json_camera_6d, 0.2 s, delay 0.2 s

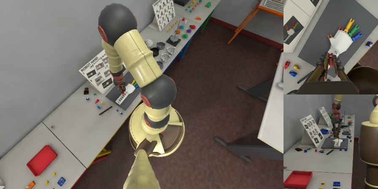R -170 -43 969, 0 42 91, 100 -2 1, 16. Camera 973, 0 -41 -91
{"arm": {"position": [-0.170, -0.043, 0.969], "rotation": [-0.025, -0.909, 0.416, 1.000, -0.021, 0.014], "gripper": 0.016}}

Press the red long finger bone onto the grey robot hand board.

{"arm": {"position": [-0.139, -0.115, 1.005], "rotation": [0.179, -0.898, 0.403, 0.984, 0.163, -0.074], "gripper": 0.000}}
